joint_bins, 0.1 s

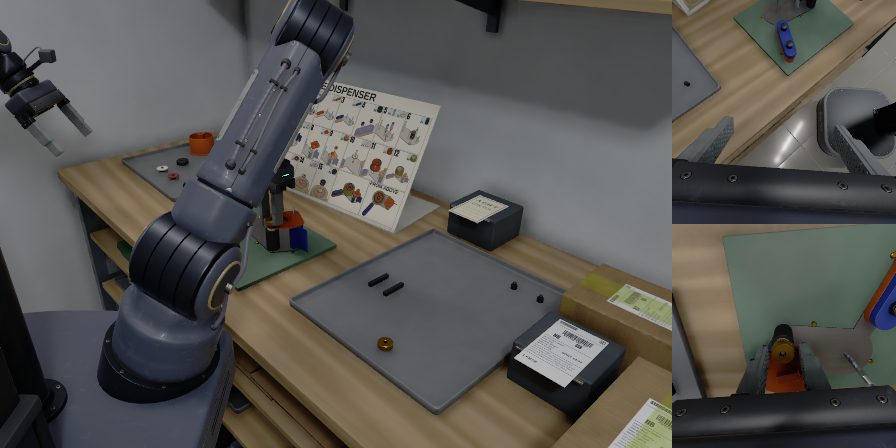R joints 20 30 24 102 -39 58 -110, 461 -247 94, 0 0 -100, 71 70 0, 33. L joints 17 34 22 73 3 76 -91, 538 172 225, -2 -57 -82, -100 4 0, 110. Torso joints 480. Base. Camera -522 -411 607, 88 3 -47, 3 -100 0

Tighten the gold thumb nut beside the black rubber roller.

133 130 134 128 125 129 98 76 128 128 128 128 128 128 128 255 128 128 128 128
